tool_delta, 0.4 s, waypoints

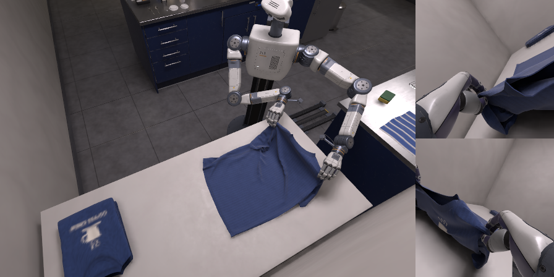R 406 1058 864, -18 78 -60, -54 -59 -60, 0, tips 16 51 119, 19 61 126, 3 56 125, -12 52 122, -27 55 109. L 581 1056 527, -39 77 -50, 47 63 61, 0, tips 14 -49 120, 19 -58 126, 4 -59 125, -12 -52 122, -27 -54 109. Base. Camera 1183, 0 81 59, 100 0 0

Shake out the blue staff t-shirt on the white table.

R479469510503501498500t504522487i501478491m501491496 L516531512497500501500t505478488i500521491m501510495r500499500l500500500
